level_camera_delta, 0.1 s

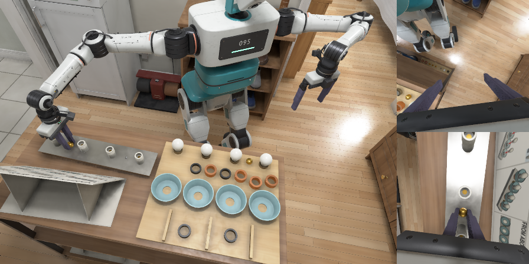R -516 887 600, 0 100 0, -29 0 -96, 23. L 498 772 760, 0 100 0, 93 0 37, 128. Base. Camera 935, 3 79 61, 100 -3 0

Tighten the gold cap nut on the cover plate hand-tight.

R500499499500554500477 L500500500 B500500500
